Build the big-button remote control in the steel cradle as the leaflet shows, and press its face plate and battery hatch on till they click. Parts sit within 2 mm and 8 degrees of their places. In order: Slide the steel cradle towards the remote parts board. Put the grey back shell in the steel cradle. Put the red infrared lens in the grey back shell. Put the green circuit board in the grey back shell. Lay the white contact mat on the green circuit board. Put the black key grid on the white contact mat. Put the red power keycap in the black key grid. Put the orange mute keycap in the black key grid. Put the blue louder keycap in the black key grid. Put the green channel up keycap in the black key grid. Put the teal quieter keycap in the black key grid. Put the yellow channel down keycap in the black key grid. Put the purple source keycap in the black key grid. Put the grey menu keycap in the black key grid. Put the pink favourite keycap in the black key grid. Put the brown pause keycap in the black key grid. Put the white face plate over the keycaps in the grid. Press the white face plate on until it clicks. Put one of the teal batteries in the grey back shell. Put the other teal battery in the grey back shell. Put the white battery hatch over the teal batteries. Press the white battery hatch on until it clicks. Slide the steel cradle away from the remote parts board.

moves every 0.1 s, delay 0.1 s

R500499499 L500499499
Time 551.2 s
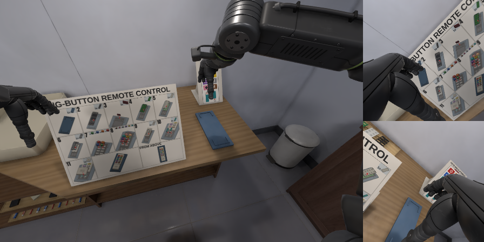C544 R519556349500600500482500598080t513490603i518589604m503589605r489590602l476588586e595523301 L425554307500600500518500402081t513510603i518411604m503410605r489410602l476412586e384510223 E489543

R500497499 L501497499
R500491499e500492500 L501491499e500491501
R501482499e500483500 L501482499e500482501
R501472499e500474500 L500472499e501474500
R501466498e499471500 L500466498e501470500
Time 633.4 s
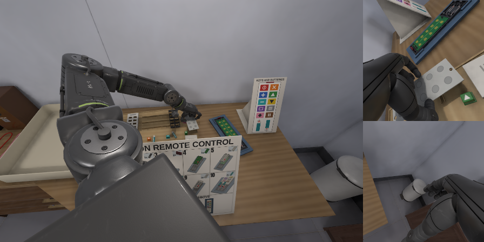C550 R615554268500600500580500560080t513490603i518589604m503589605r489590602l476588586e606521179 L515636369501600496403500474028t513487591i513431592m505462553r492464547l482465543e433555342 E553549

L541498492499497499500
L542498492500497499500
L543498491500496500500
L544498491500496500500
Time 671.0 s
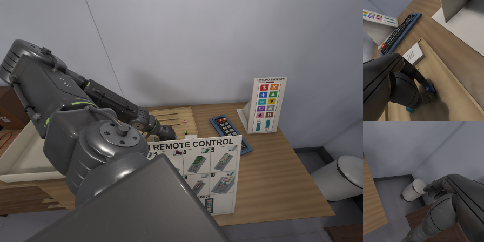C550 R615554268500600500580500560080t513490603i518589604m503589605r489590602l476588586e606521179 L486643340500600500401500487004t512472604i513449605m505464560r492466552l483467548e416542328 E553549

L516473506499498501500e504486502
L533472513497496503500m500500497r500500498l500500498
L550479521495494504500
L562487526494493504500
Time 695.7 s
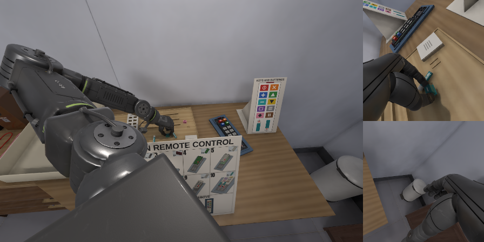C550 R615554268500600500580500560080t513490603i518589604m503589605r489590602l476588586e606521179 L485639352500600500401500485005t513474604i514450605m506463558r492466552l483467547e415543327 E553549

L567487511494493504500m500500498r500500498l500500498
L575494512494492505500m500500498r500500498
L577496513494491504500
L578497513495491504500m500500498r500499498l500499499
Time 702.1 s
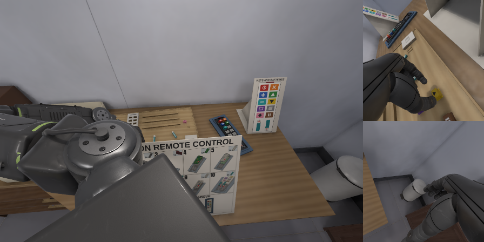C550 R615554268500600500580500560080t513490603i518589604m503589605r489590602l476588586e606521179 L452637335500600500401501486015t512480604i513441605m505464562r492467556l482467550e397545288 E553549

hold
hold
hold
L499499500
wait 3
L500506500500501501500
L500513499500503501500
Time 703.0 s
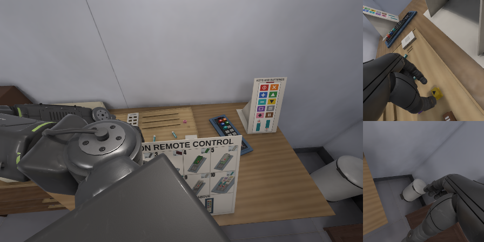C550 R615554268500600500580500560080t513490603i518589604m503589605r489590602l476588586e606521179 L452637335500600500401500486015t512480604i513441605m505464562r492467556l482467550e397545289 E553549

L500517499
L500516499
hold
L500505499t500498500i500502500
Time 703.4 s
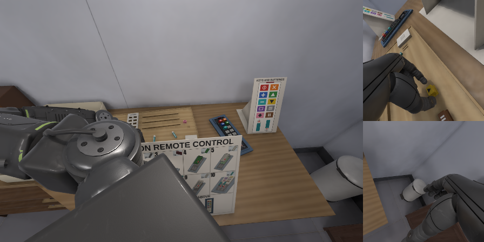C550 R615554268500600500580500560080t513490603i518589604m503589605r489590602l476588586e606521179 L452642335500600500401500488015t512480604i513441605m505464562r492467556l482467550e397547291 E553549

L500502499t500496500i500505500
Lt500496500
Lt500496500i500505500
Lt500497500i500505500
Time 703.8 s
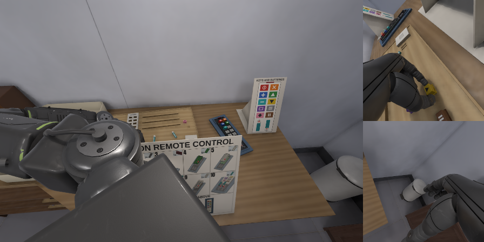C550 R615554268500600500580500560080t513490603i518589604m503589605r489590602l476588586e606521179 L452643335499600500401499488009t513476604i513445605m505464562r492467556l482467550e397548292 E553549

Lt500497500i500505500
Lt500496500i500505500
Lt500497499i500504499
Lt500493498i501507497m500500499r500499498l500500498
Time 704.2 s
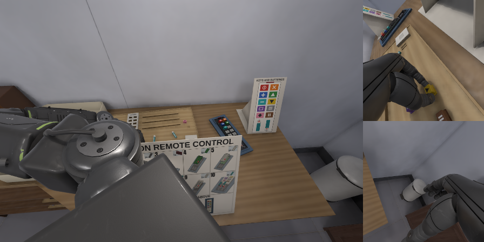C549 R615554268500600500580500560080t513490603i518589604m503589605r489590602l476588586e606521179 L452643335499600500401499488006t513474605i513449606m505464562r492467556l482467550e397548292 E553549

L500499499t501489496i502512495m500500497r500500497
L500491499i502511496l501500498
L502481500t502488496m500500497r500500498l501500498
L514473504499499501500m500500497r500500498
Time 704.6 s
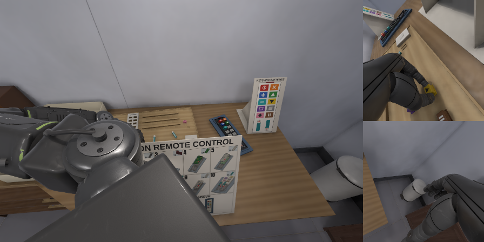C550 R615554268500600500580500560080t513490603i518589604m503589605r489590602l476588586e606521179 L452641335499600500401499488004t513474604i513450605m505464559r492467553l483467548e397547291 E553549

L529471508499498502500r500500498l500500498
L547478513498496504500
L560487517497495505500t501489497i502511496m500500497r500500498l500500498
L568495519496495505500
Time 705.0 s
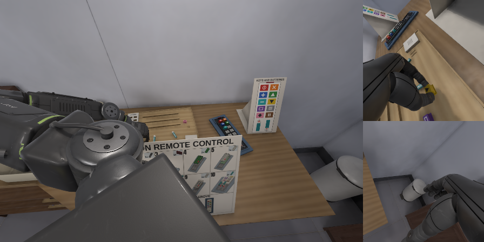C549 R615554268500600500580500560080t513490603i518589604m503589605r489590602l476588586e606521179 L460634338496600499401496486004t513473604i513450605m505463557r492467551l482467546e399540297 E553549

L574499518495495504500r500500498l500499498
L577500516495495503500m500499498r499499498
L577500515495494503500
L575499517496494503500
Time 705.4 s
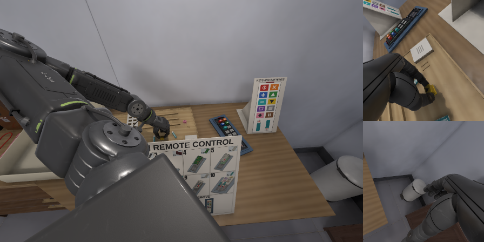C550 R615554268500600500580500560080t513490603i518589604m503589605r489590602l476588586e606521179 L485633344490599492402488481005t513474604i514450605m505463553r492466548l482466544e416536327 E553549

L573498520497493504500
L573497522497493504500
L573497522497493505500r500499499l500499499
L573497521497494505500
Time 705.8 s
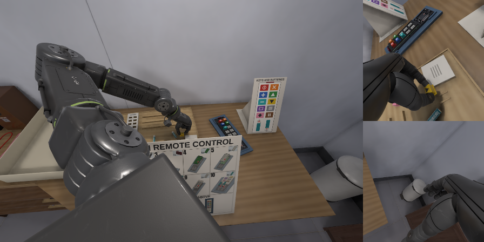C550 R615554268500600500580500560080t513490603i518589604m503589605r489590602l476588586e606521179 L505633350487598487404484476005t513474604i514450605m505462553r491466548l482466544e424546336 E553549

L573497521496494505500
L573497520496494505500
L573497520496494505500
L573497520496494505500e572532517
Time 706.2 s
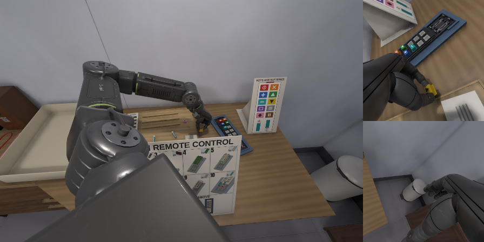C550 R615554268500600500580500560080t513490603i518589604m503589605r489590602l476588586e605521179 L527633356482596481407477471005t513474604i514450605m505462553r492465547l482465543e440561345 E553549

L572497520496495504500e576525513
L570498520496495504500t502488497r500499499
L566499518497495504500
L553502514498496503500
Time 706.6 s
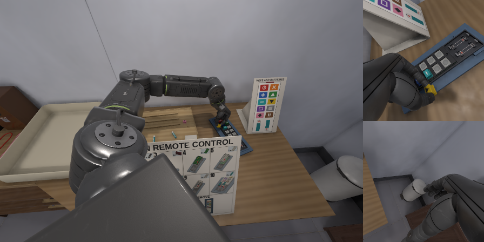C550 R615554268500600500580500560080t513490603i518589604m503589605r489590602l476588586e605521178 L549633362479594474410471467005t513473604i514450605m505462553r492465547l482465543e462571350 E553549

L538505510498497502500
L521504506
hold
L503500502501500500500
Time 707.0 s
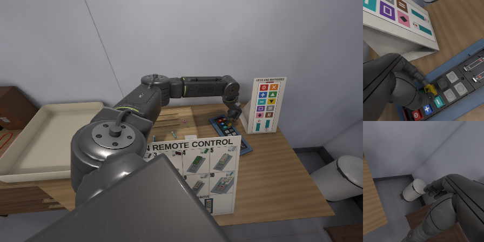C550 R615554268500600500580500560080t513490603i518589604m503589605r489590602l476588586e605521178 L561634365477593471412467465005t513473604i514450605m505462553r492464547l482465543e478574349 E553549

hold
hold
hold
L499500499
L499500499499499499500
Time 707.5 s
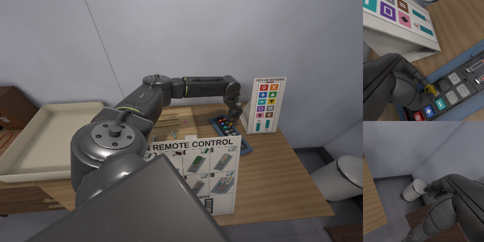C550 R615554268500600500580500560080t513490603i518589604m503589605r489590602l476588586e605521178 L561634365477593472412468465005t513473604i514450605m505462553r492464547l482465543e480574349 E553549

L499501499498499498500
L500501500497499497500
L500503500496499497500t503488496i501510497
L499506500
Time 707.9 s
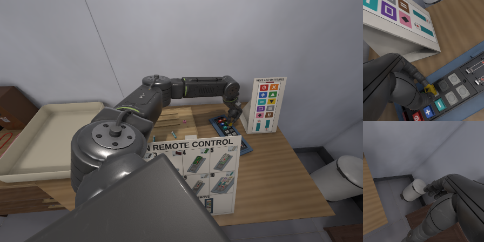C550 R615554268500600500580500560080t513490603i518589604m503589605r489590602l476588586e605521178 L562635366480593469412469465005t513473604i514450605m505462553r492464547l482465543e479575349 E553549

L499508499
L499509499499500499500
L500507500
L501504501t500492498i501509497
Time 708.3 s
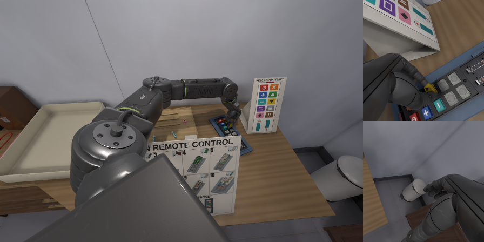C550 R615554268500600500580500560080t513490603i518589604m503589605r489590602l476588586e605521178 L562637365481592467411469465004t515472604i513449606m505462553r492464547l482465543e479576349 E553549

L501502501t500497499i500503499
L500501500t500501500i500499500
Li500496501
Lt500505500i500493500m500501502r500501502l500501501
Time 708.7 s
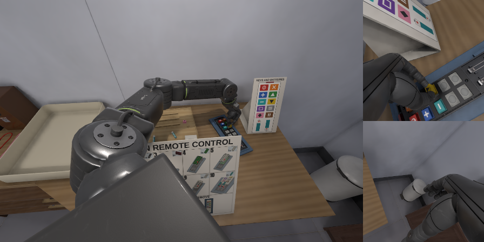C550 R615554268500600500580500560080t513490603i518589604m503589605r489590602l476588586e605521178 L562638366481592467411469466004t515473604i514449605m506462553r492464547l482465543e480577348 E553549

Lt499506500i499493500m500501505r500501504l500501503
Li499495500r500501505l500501504
Lt498503500m500500505r500501505l501501504
Lm500500505r500501505l501501504
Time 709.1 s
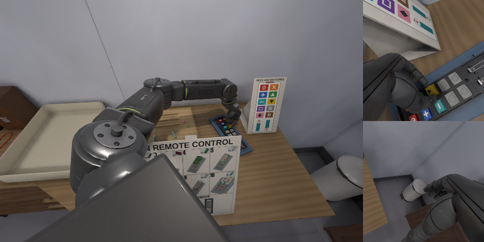C550 R615554268500600500580500560080t513490603i518589604m503589605r489590602l476588586e605521178 L562638366481592467411469466013t514478604i513442605m506463558r492465551l481466546e480577348 E553549

hold
L499499498501500501500
L499500497503500502500l500500501
L498500497504501503500
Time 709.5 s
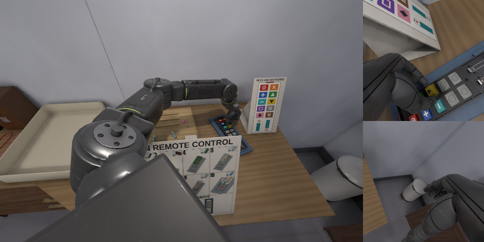C550 R615554268500600500580500560080t513490603i518589604m503589605r489590602l476588586e605521178 L562638366480592467411469466014t513479604i513442606m506464562r492466555l482467549e480577348 E553549

L498500497504501503500
L499499497503501502500
L499499498
hold
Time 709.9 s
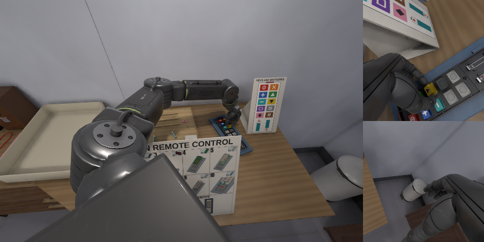C550 R615554268500600500580500560080t513490603i518589604m503589605r489590602l476588586e605521178 L561639365477593471412468465014t513479604i513442606m506464562r492466555l482467550e480576348 E553549

Lt500499501i500504500
Lt500497501i500506500
Lt500496501
Lt500494500i500506500
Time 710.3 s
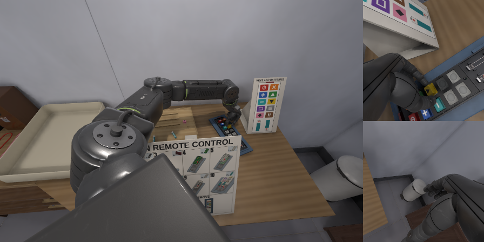C550 R615554268500600500580500560080t513490603i518589604m503589605r489590602l476588586e605521178 L561638365477593471412468465011t513478605i513446606m506464562r492466555l482467550e480576348 E553549

Lt500494500i501506500
Lt500494500
Lt500497499i500504499
Lt501492497i501509497m500500499r500500499l501500499
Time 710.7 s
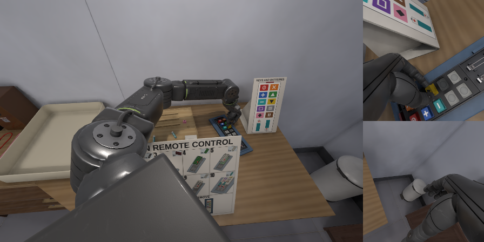C550 R615554268500600500580500560080t513490603i518589604m503589605r489590602l476588586e605521178 L562638365478593471412468465003t513472605i514450606m506463562r492466555l482467550e480576348 E553549

Lt501488496i502514495m500500497r500500497l501500498
Lt501488496i502513495
Lm500500497l501500498
Lm500500497r500500498l501500498
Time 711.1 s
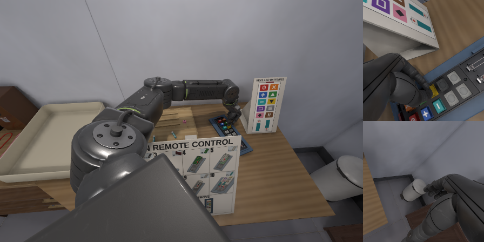C550 R615554268500600500580500560080t513490603i518589604m503589605r489590602l476588586e605521178 L562638365477593471412468465000t513467603i514456604m506463559r492466553l482467548e480576348 E553549

Lr500500498
Lm500500497r500500498l500500498
Lr500500498l500500498
L499499499i502508497m500500497r500500498
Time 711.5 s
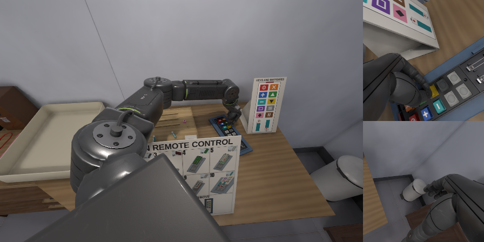C550 R615554268500600500580500560080t513490603i518589604m503589605r489590602l476588586e605521178 L562638365477593471412468465000t512467603i514457604m506463557r492467551l482467546e480576348 E553549

L499498499t502492497i501508497r500500498l500499498
L499497499m499500498r499499498
Lt502493498i501507497m500500498
L499497499t501494498l500499499
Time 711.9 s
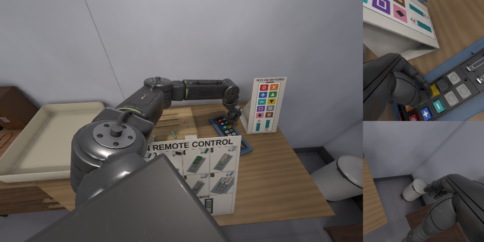C550 R615554268500600500580500560080t513490603i518589604m503589605r489590602l476588586e605521178 L561638365477593471412468465000t512467603i514457604m505463554r492466548l482466544e480576348 E553549

Li501506498r500499499
Lt501495498i501505498
Lt502498500i500502499r500499500
Lt502502501i500498500m499501502r500500502l501500502
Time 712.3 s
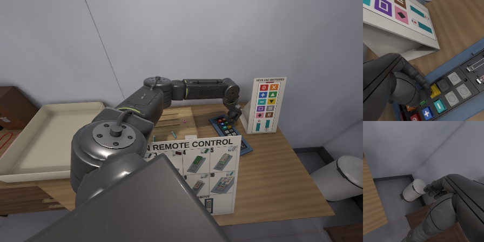C550 R615554268500600500580500560080t513490603i518589604m503589605r489590602l476588586e605521178 L562637365478593471412468465000t511464602i515457604m506462554r492465547l481465543e480576349 E553549

Lt502509502i499491501m499501506r500501504l501501504
Lt501514502i498486501m499501507r500500506l501502505
Lm500501506r500501505l501502505
Lt500508500m500500504r500501504
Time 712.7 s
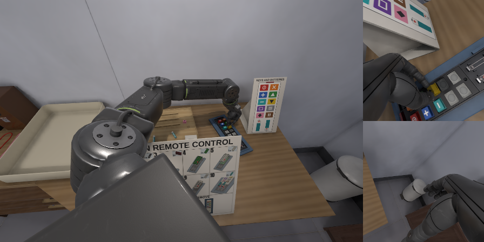C550 R615554268500600500580500560080t513490603i518589604m503589605r489590602l476588586e605521178 L561638365477593471412468465006t513474605i513447605m505463560r492466552l482467547e480576348 E553549

Lm500500502
Ll500499501
hold
L499499499
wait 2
L499494499t500498500i500503500
